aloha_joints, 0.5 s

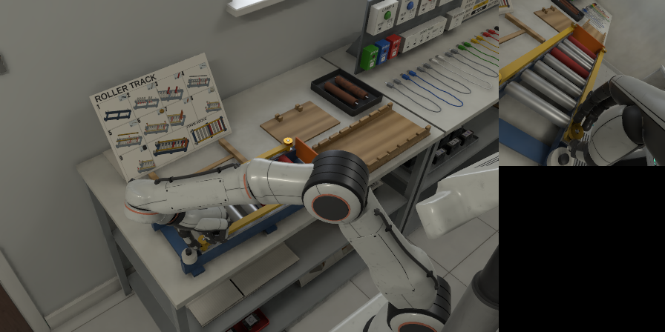R joints -37 29 89 -61 105 103, 546 220 112, 0 0 -100, -2 -100 0, 28, tips 21 43 176, 33 94 178, 9 90 177, -14 57 91, -30 55 82. Torso joints 455. Base. Camera -126 562 1106, 58 -42 -70, -59 -81 0
[-0.643, 0.510, 1.559, -1.067, 1.836, 1.797, 0.20, 0.021, 0.043, 0.176, 0.033, 0.094, 0.178, 0.009, 0.090, 0.177, -0.014, 0.057, 0.091, -0.030, 0.055, 0.082, 0.455, 0.000, 0.000, 0.000]

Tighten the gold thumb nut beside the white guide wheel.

[-0.665, 0.447, 1.655, -1.084, 1.691, 1.757, 0.03, 0.025, 0.071, 0.167, 0.032, 0.078, 0.174, 0.008, 0.077, 0.172, -0.014, 0.058, 0.084, -0.029, 0.057, 0.078, 0.455, 0.001, 0.000, -0.001]
